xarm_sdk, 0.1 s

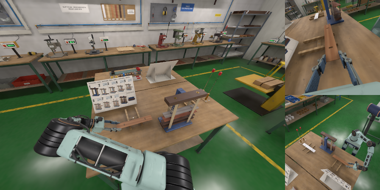R 474 148 46, -1 -82 -58, -100 1 0, 49. Base. Head -20 39. Camera 1 106 718, 73 -26 -63, -33 -94 0
arm.set_servo_cartesian([473.9, 147.8, 45.6, 179.5, -54.8, -90.2])
arm.set_gripper_position(299)
base.move(0.0, 0.0, 0.0)
head.move(-19.5, 39.0)

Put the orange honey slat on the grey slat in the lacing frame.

arm.set_servo_cartesian([473.9, 149.1, 59.7, 179.4, -55.0, -90.2])
arm.set_gripper_position(250)
base.move(-0.2, -0.1, 0.0)
